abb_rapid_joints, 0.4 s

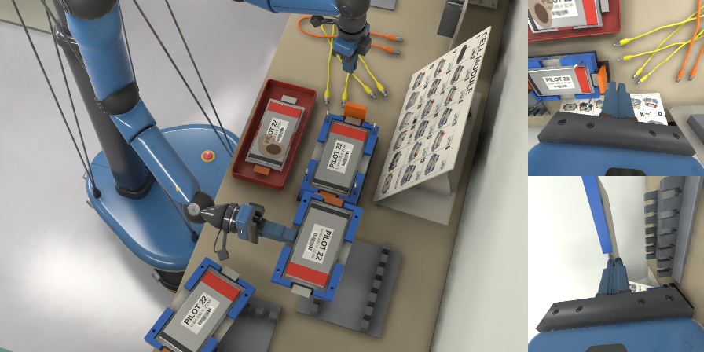R joints 32 -10 81 -59 36 -36, 526 -365 148, 100 -4 2, 2 0 -100, 1. L joints -14 19 96 0 -112 -2, 537 100 195, 5 -2 -100, 27 96 0, 4. Torso joints 802. Base. Camera 704 -1035 1677, -16 46 -87, 95 31 -2
T_ROB_R: MoveAbsJ [32.4,-9.8,80.8,-59.1,36.1,-35.6], vmax, fine, tool0;
T_ROB_R: g_MoveTo 1.5;
T_ROB_L: MoveAbsJ [-14.1,19.3,96.0,0.2,-112.0,-1.8], vmax, fine, tool0;
T_ROB_L: g_MoveTo 3.9;
Set_torso [802.0];
Set_base [0.0,0.0,0.0];

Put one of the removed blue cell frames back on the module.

T_ROB_R: MoveAbsJ [12.9,-14.6,84.6,-29.1,25.2,-62.9], vmax, fine, tool0;
T_ROB_R: g_MoveTo 0.0;
T_ROB_L: MoveAbsJ [-14.1,19.2,96.2,0.2,-112.0,-1.8], vmax, fine, tool0;
T_ROB_L: g_MoveTo 7.0;
Set_base [0.1,0.0,0.0];
